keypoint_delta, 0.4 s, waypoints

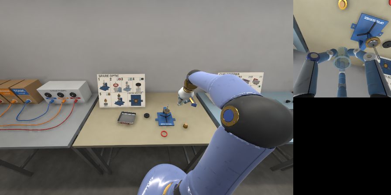R 250 456 525, 6 93 35, -97 -4 25, 34, tips 0 -24 147, 21 12 146, -23 13 146. Base. Camera 1492, 0 63 78, 100 0 0

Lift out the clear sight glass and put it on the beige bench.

R559601540477513447506516440t500515494i484490492m517489492
